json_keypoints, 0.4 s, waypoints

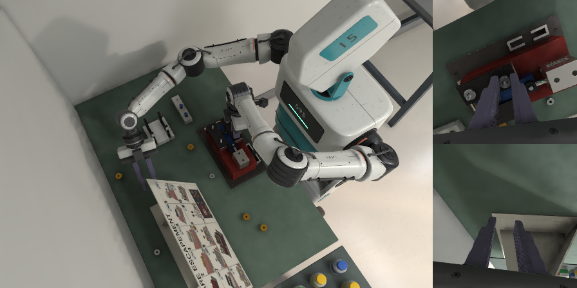R 649 -132 885, 13 65 -75, -98 19 0, 30. L 286 -135 944, 0 0 -100, 28 96 0, 18. Base. Camera 633 356 2118, -20 -37 -91, -87 50 -1
{"right": {"points": [634.1, -210.8, 974.6, 673.5, -137.0, 885.1, 624.8, -127.6, 885.1]}, "left": {"points": [286.5, -134.6, 1064.2, 291.7, -116.3, 944.2, 280.8, -153.2, 944.2]}, "base": [0.0, 0.0, 0.000]}

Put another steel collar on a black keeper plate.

{"left": {"points": [286.6, -134.5, 1057.5, 289.0, -125.0, 937.5, 283.5, -144.3, 937.5]}, "base": [0.5, 0.0, 0.000]}
